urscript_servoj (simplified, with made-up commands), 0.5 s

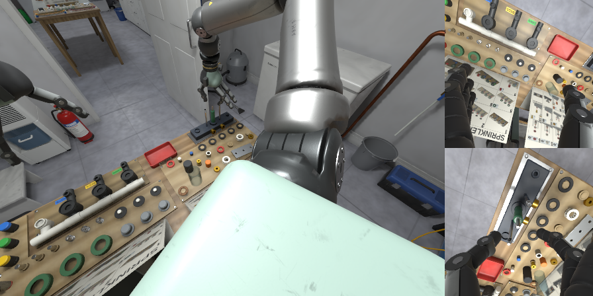R joints -30 124 6 89 -61 29 -82, 477 -573 171, 0 0 -100, -98 -18 0, 51, tips 0 -35 145, 23 102 129, 0 34 147, -23 102 129. L joints 133 -14 -121 57 -83 57 -118, 556 -67 363, 0 0 -100, 0 -100 0, 126, tips 0 76 145, 23 -74 147, 0 -74 147, -23 -74 147. Torso joints 731. Camera 96 -67 622, 33 -52 -79, -84 -54 0
right: servoj([-0.5211, 2.1678, 0.1075, 1.5552, -1.0717, 0.5116, -1.4329])
right: rq_move(151)
right: set_thumb([0.000, -0.035, 0.145])
right: set_index([0.023, 0.102, 0.129])
right: set_middle([0.000, 0.034, 0.147])
right: set_ring([-0.023, 0.102, 0.129])
left: servoj([2.3263, -0.2375, -2.1147, 0.9942, -1.4448, 0.9951, -2.0613])
left: rq_move(0)
left: set_thumb([0.000, 0.076, 0.145])
left: set_index([0.023, -0.074, 0.147])
left: set_middle([0.000, -0.074, 0.147])
left: set_ring([-0.023, -0.074, 0.147])
set_torso([0.731])

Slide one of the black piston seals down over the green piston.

right: servoj([-0.4071, 2.1124, 0.0182, 1.5977, -1.1026, 0.4771, -1.4829])
right: rq_move(150)
right: set_thumb([0.000, -0.036, 0.145])
left: servoj([2.3273, -0.2365, -2.1116, 0.9969, -1.4453, 0.9929, -2.0591])
